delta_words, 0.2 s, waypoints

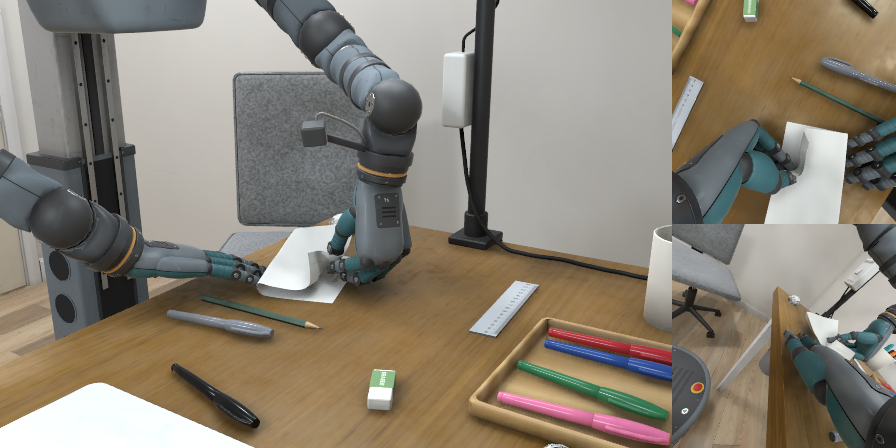R -187 382 815, 18 97 14, 75 -23 62, 29, tips 55 104 74, 27 142 97, 4 154 101, -18 144 98, -40 123 86. L -4 328 840, -45 71 54, -32 -69 65, 0, tips 13 -28 126, 20 -41 122, 5 -43 123, -13 -47 122, -27 -49 110. Camera 1085, 0 30 95, 100 2 0

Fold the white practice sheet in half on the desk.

R left 4 down 10 near 4 tipnear 1 tipleft 3 close 15t501500500i500497503m497489511r501498503l500501500 L near 1 open 1t499504499i501501500m500500500r500500500l500500500
